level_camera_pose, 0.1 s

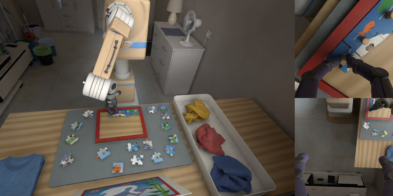R -390 189 858, 0 100 0, 19 0 -98, 126, tips 0 -74 146, 0 74 147. L -159 762 664, 0 100 0, 83 0 -55, 7, tips 0 11 146, 0 -12 146. Base. Camera 805, 7 68 73, 100 -10 0
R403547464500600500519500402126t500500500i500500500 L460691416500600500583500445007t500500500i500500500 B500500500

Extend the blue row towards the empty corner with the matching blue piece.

L460691416500600500583500445000t500499500i500501500
